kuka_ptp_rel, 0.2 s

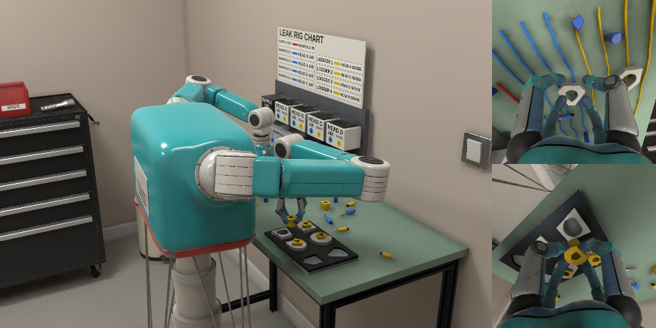R joints 80 26 -75 121 81 -93 95, 288 -36 69, 2 -4 -100, 97 26 1, 28, tips 0 -20 123, 19 0 122, 0 21 122, -18 0 122. L joints 60 82 -68 131 -95 78 -82, 338 322 57, -1 -1 -100, -82 -58 1, 37, tips 0 25 123, 25 0 123, 0 -25 124, -26 0 123. Torso joints 454. Base. Camera -304 -1295 752, 32 88 -35, 94 -35 -2

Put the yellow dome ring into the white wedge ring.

R: PTP_REL {A1 -0.14, A2 -2.42, A3 -0.50, A4 1.05, A5 -0.60, A6 -0.61, A7 7.63}
R: GRIP(13.1)
L: PTP_REL {A1 -3.69, A2 8.51, A3 0.81, A4 -3.01, A5 2.92, A6 -4.16, A7 -11.45}
L: GRIP(37.2)
